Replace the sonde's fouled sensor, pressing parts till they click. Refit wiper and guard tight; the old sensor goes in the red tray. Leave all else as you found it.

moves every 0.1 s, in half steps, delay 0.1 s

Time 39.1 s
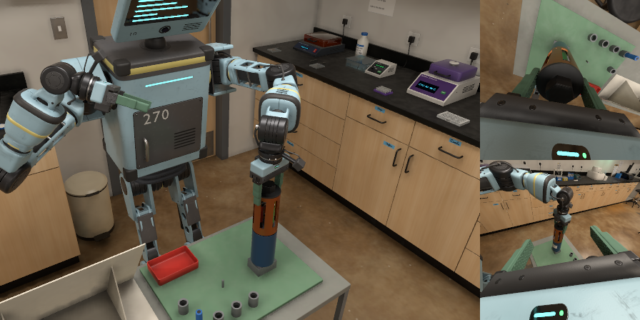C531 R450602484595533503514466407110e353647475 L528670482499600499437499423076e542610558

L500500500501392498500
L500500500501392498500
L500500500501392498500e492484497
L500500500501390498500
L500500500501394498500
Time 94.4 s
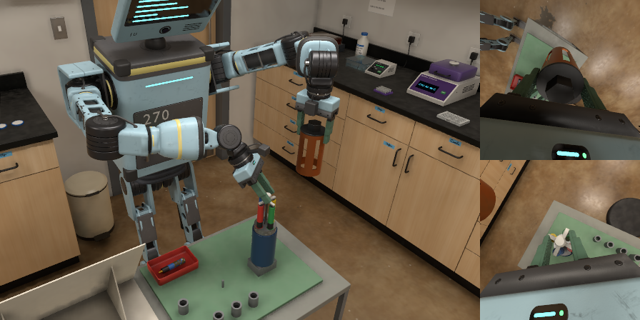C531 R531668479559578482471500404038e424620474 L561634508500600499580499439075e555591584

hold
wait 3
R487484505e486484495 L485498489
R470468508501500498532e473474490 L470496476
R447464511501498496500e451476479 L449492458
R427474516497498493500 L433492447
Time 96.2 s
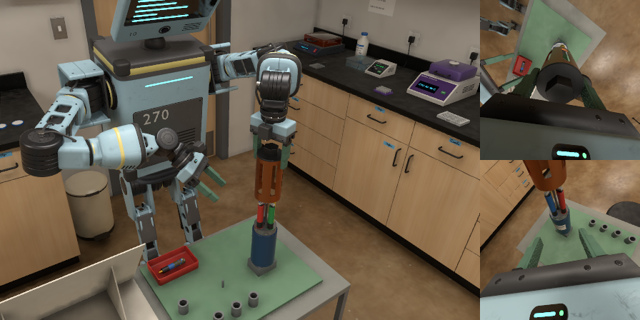C531 R495671488574564482476500403070e387626464 L528642482500600500580500439075e535595558

L499578502
L499576502
R500500500 L500558500
L500538500
L500518500
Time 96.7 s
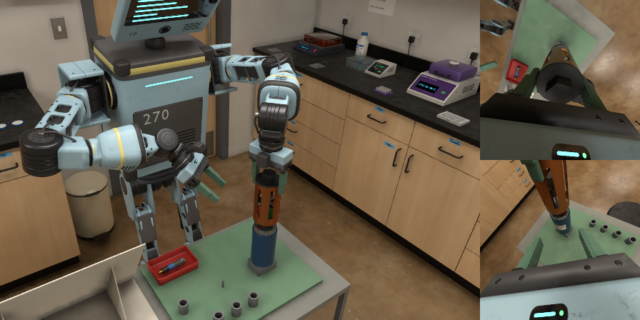C531 R495671488575564482477500403070e386626464 L528662482500600500580500440075e539603558

hold
hold
L499504502500510500500
L499508502500522500500
L500510500500532500500
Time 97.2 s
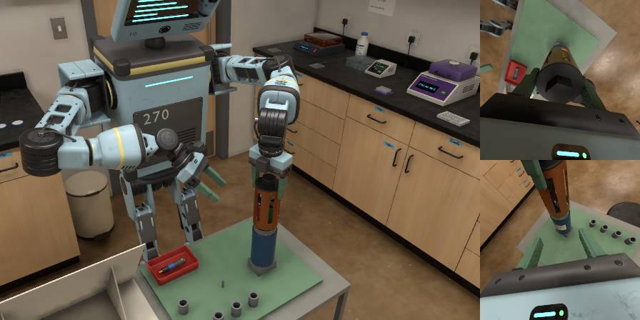C531 R495671488575564482477500403070e386626464 L528664482500600500578500437075e539604558

L500506500500536500500
L500504500500538500500
L500502500500538500500
L500502500500538500500
L500502500500538500500
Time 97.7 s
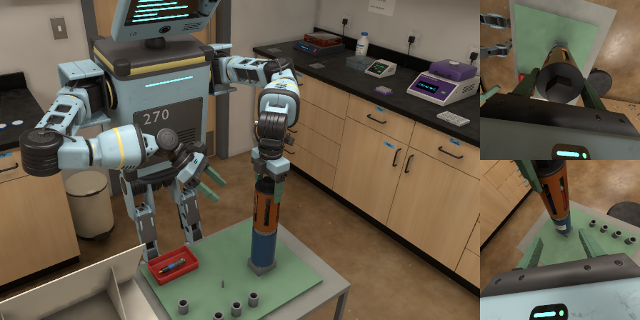C531 R495671488575564482477500403070e386626464 L528667482500600500554500416075e540606558

L499502502500538500500
L499504502500538500500
L500506500500538500500
L500506500502536501500
L500504500502522501500
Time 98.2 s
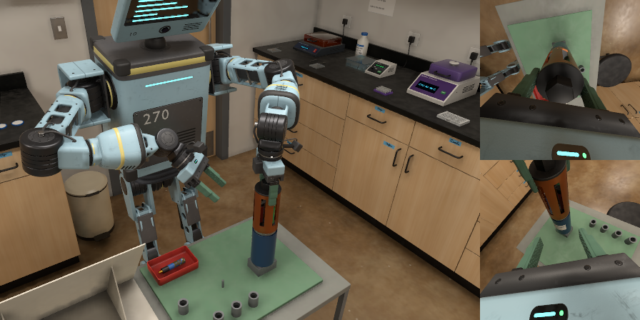C531 R495671488575564482477500403070e386626464 L528668482500600499521499402075e541608558

hold
hold
hold
L499502502503526500500
L499502502503556500500
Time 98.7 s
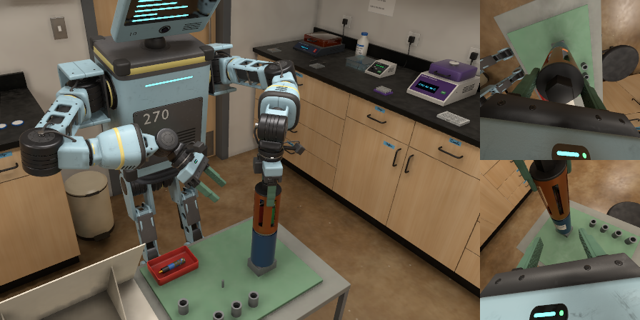C531 R495671488575564482477500403070e386626464 L529668482500600499511499401075e541608558

L499502502503582500500
L499502502503596500500
L499502502503602500500
L500502503503606500500
L502502501503604500500
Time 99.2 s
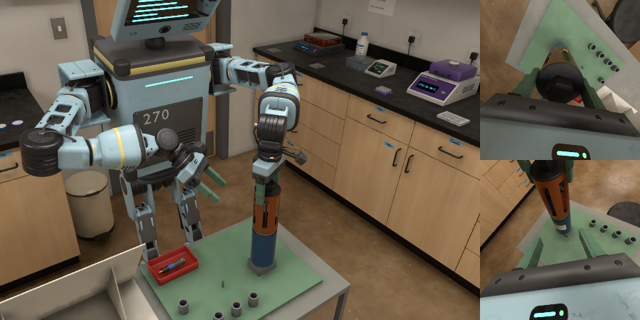C531 R495671488575564482477500403070e386626464 L528668482500600499440499420075e541610558

L502502501503604500500
L499502502503606500500
L499502502503606500500
L500502500501606498500
L500502500501604498500
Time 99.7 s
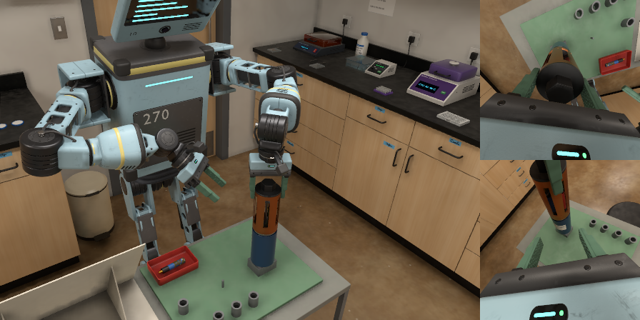C531 R495671488575564482477500403070e386626464 L528668482499600499400499504075e542612558

L500502500501606498500
L500502500501606498500
L500502500501604498500
L500502500501606498500e498498499
L500502500501608498500
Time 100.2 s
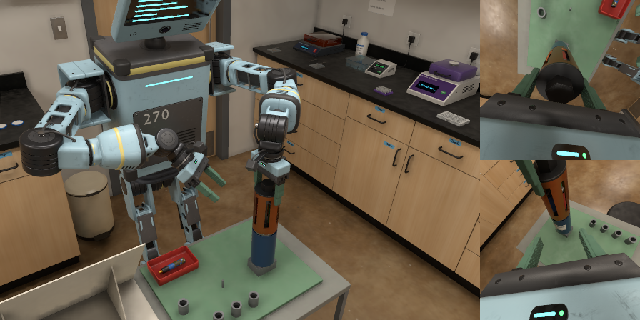C531 R495671488575564482477500403070e386626464 L528669482500600499447500585075e542614558

L500502500501606498500
L500502500503606500500
L500502500503606500500
L499502502503606500500
L499502502501604498500
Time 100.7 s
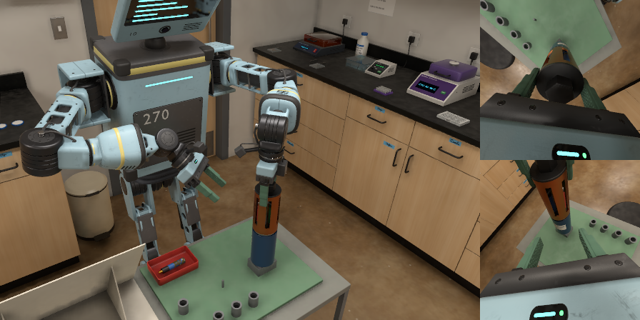C531 R495671488575564482477500403070e386626464 L529669482500600499542501591075e542615558

L499502502503606500500
L500502500503602500500
L500502500503584500500
L500504500501560498514
L499504502501532498512
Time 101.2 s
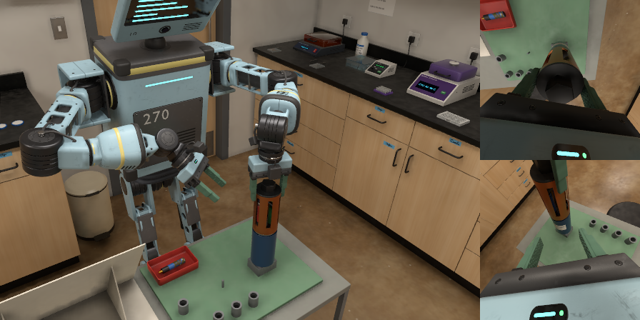C531 R495671488575564482477500403070e386626464 L529669482500600499597501522075e542616558

hold
hold
hold
hold
hold
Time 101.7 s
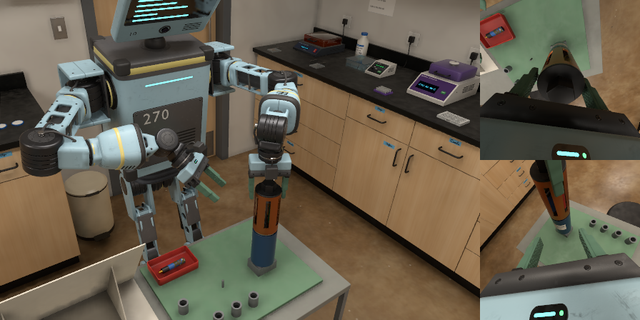C531 R495671488575564482477500403070e386626464 L528669482500600499600500508087e542616558

L501496498500500500500
hold
L500500500
hold
hold
L500500500500474500500
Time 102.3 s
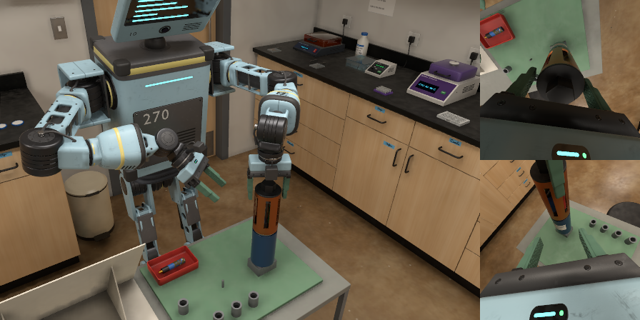C531 R495671488575564482477500403070e386626464 L528669482500600500600500508087e542616558

L500500500500444500500
L500500500500418500500
L500500500498402499500
L500500500498394499500e500490500
L500500500500392500500
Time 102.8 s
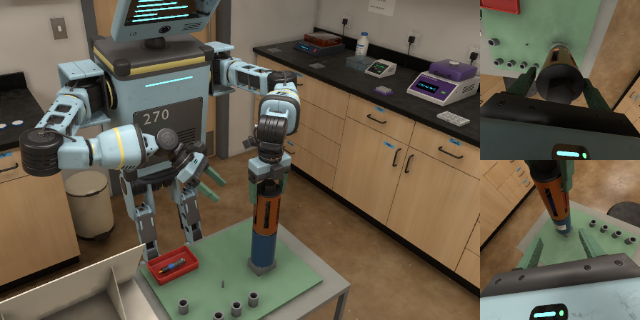C531 R495671488575564482477500403070e386626464 L528669482500600500580500560087e542616558

L500500500500392500500
L500502500498392499500
L500500500498394499500
L500500500497392500500
L500500500499392502500
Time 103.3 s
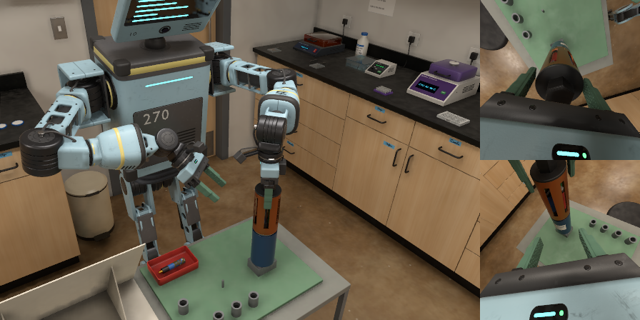C531 R495671488575564482477500403070e386626464 L528669482501600500494500600087e542614558

L500500500500392500500
L500500500498394499500
L500500500498392499500e499488502
L502500501500392500500
L500500500500394500500
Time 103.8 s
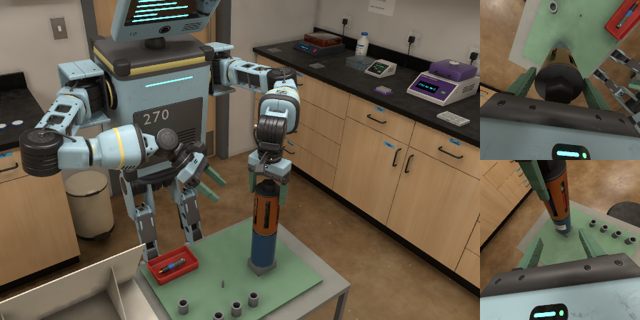C531 R495671488575564482477500403070e386626464 L528669482500600500413500549087e542613558

L500502500498394499500
L498500499498392499500
L500498500500392500500
L500500500500392500500
L500500500498394499500
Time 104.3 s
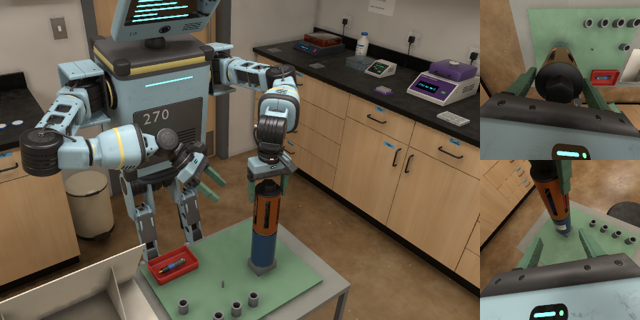C531 R495671488575564482477500403070e386626464 L528669482500600500412500453087e541611558

L500500500498392499500
L500500500500392500500
L500500500500392500500e497486500
L500500500498394499500
L500500500498394499500
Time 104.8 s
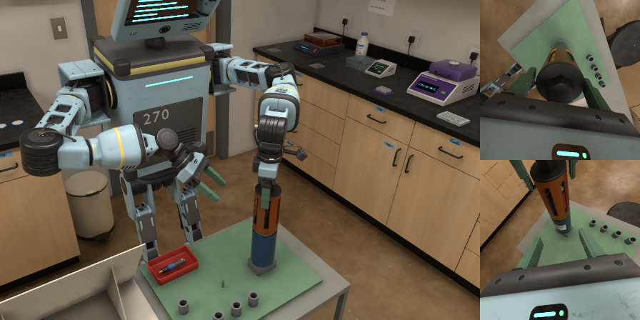C531 R495671488575564482477500403070e386626464 L528669482500600500491500400087e541609558

L500500500500392500500
L500500500500398500500
L500500500498414499500
L500500500498438499500
L500500500500466500500
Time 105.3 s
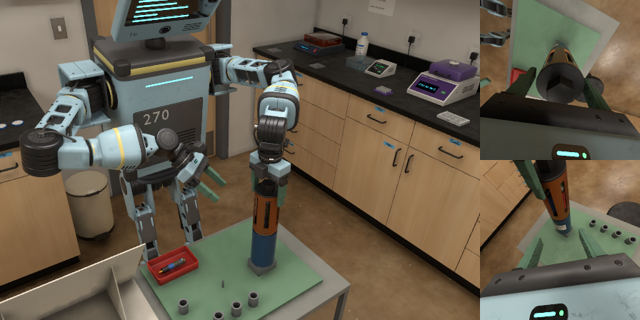C531 R495671488575564482477500403070e386626464 L528669482500600500574499433087e540607558

L500500500
hold
L500500500500500500475
hold
hold
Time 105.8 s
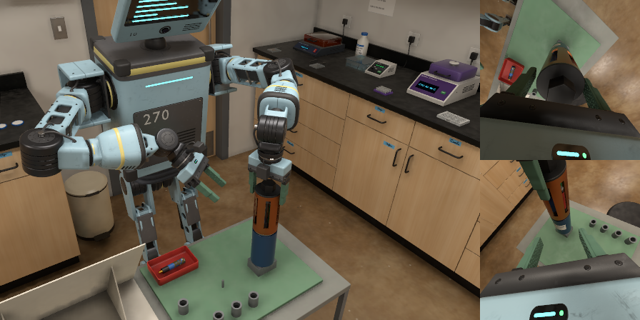C531 R495671488575564482477500403070e386626464 L528669482500600500583500445080e540607558

hold
hold
hold
L500500500500528500500
L500500500500558500500
L500500500502582501500
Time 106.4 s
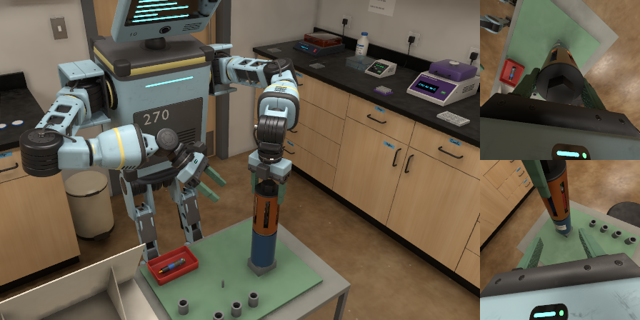C531 R495671488575564482477500403070e386626464 L528669482500600500579500439075e540607558

L499500502502598501500
L499500502502606501500
L499500502502606501500
L499500502502606501500
L499500502502608501500
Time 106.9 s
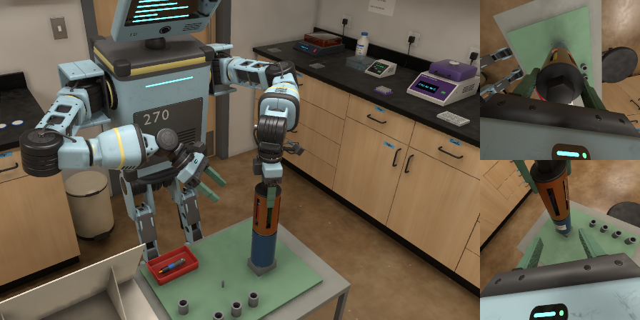C531 R495671488575564482477500403070e386626464 L529669482501600499503499400075e541609558

L499500502504608501500
L499500502504608501500
L499500502503608500500
L499502502503608500500
L499502502503608500500
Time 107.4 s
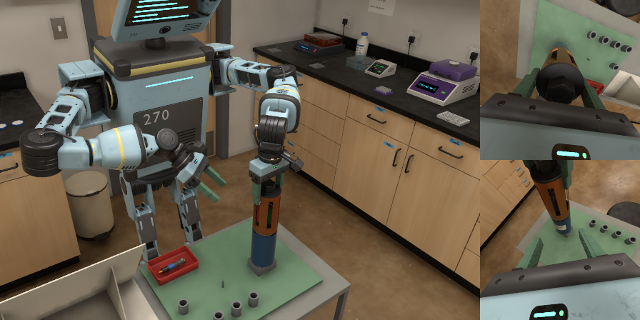C531 R495671488575564482477500403070e386626464 L528669482500600499418499443075e542612558

L500502500503608500500e495500496
L500502500501608498500
L500500500501608498500
L500500500501608498500
L500500500501608498500
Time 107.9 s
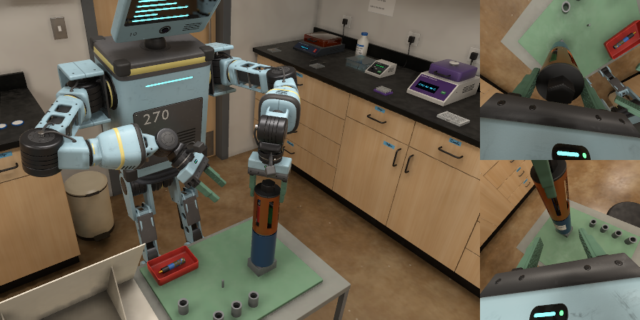C531 R495671488575564482477500403070e386626464 L528670482500600500408500539075e542613558

L500500500501608498500
L500500500500608500500
L500502500500608500500
L500500500500608500500
L500500500502606501500
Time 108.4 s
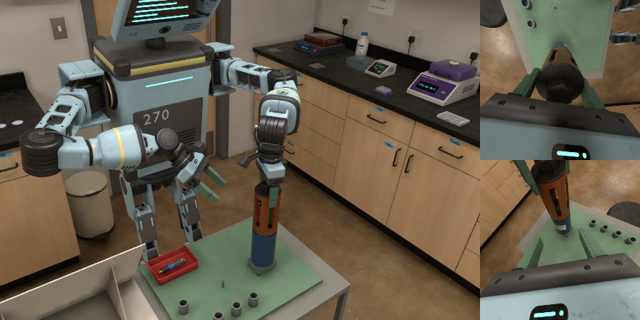C531 R495671488575564482477500403070e386626464 L528670482500600500483500599074e542615558

L500502500502608501500
L499500502502608501500
L499500502502608501500
L499502502503608500500
L499502502503604500500
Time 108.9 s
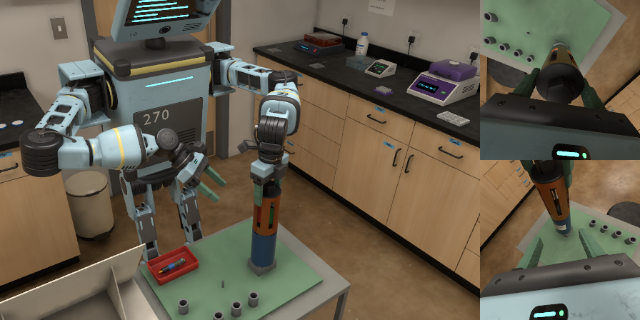C531 R495671488575564482477500403070e386626464 L529670482500600499574501568074e543616558

L499500502503586500500
L500500500501562498514
L500500500501534498512
hold
hold
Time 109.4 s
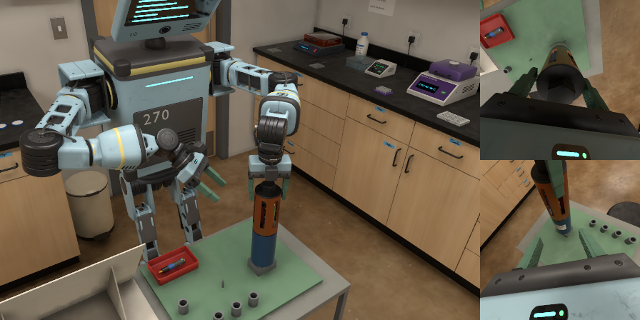C531 R495671488575564482477500403070e386626464 L528670482500600499600500506088e543617558

hold
hold
L500500500500474500500
L500500500500444500500
L500500500500418500500e499492502
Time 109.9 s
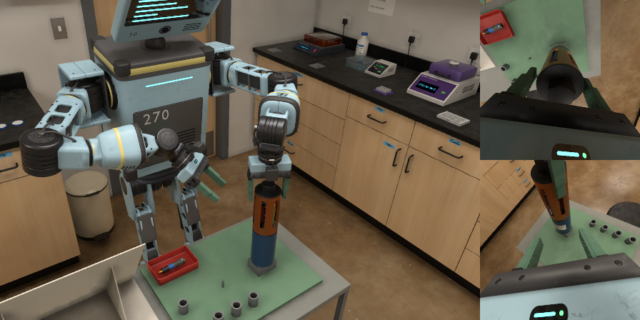C531 R495671488575564482477500403070e386626464 L528670482500600500598500519086e542617558

L500500500498402499500
L500500500498394499500
L500502500499392502500
L500500500499392502500
L500500500498392499500
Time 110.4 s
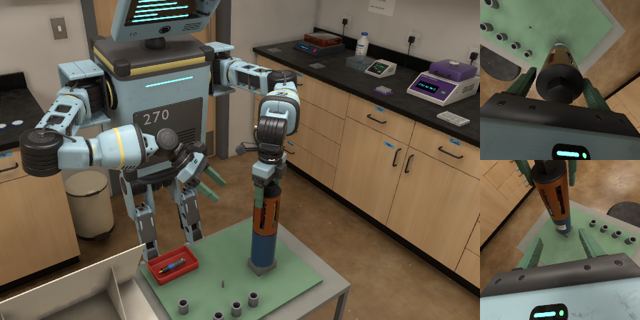C531 R495671488575564482477500403070e386626464 L528670482500600500544500590086e542615558

L500500500498392499500
L500500500500392500500
L500500500500392500500
L500500500498392499500e497488500
L500500500498392499500
